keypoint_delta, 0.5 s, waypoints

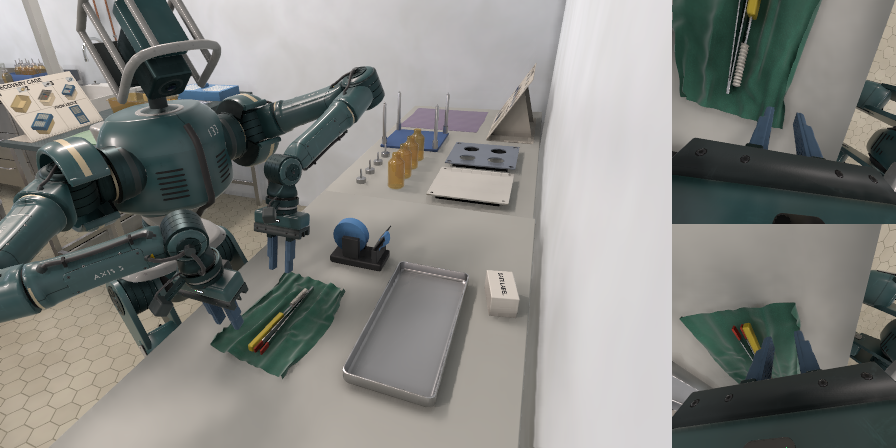R -220 513 604, 10 97 22, -91 0 41, 29. L -146 523 787, -10 97 -23, -92 0 40, 28. Base. Camera 1440, -2 48 88, 100 5 0

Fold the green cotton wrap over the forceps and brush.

R473523493500500500500500500 L502514502499500499499500499
